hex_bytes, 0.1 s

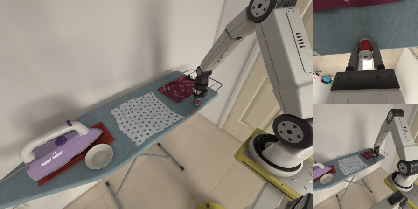R 227 547 616, 0 100 0, 76 0 65, 27. Camera 1452, 0 68 73, 100 0 0

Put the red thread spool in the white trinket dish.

804803803800800800BCA
